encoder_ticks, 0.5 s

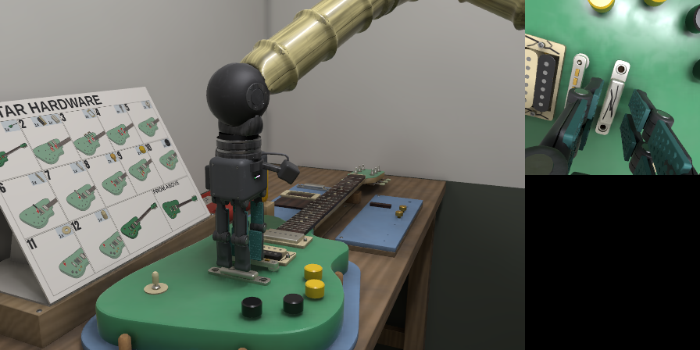R joints 121 28 49 104 -66 -62 66, 732 -86 87, 0 0 -100, 12 99 0, 32. Torso joints 633. Base. Camera 469 568 379, 32 -92 -24, -94 -33 0
3427,2365,2607,3228,1295,1345,2804,32,633,0,0,2048

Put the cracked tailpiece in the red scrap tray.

3421,2363,2604,3226,1291,1353,2798,32,633,0,0,2048
